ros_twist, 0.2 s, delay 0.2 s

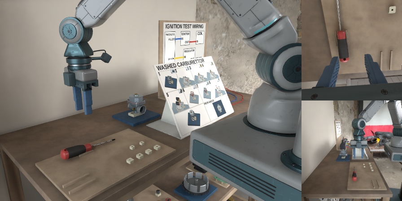R 444 391 173, 1 0 -100, -99 -14 -1, 44. Base. Camera -223 633 407, 77 -57 -30, -60 -80 0

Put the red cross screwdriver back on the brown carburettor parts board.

finished: true
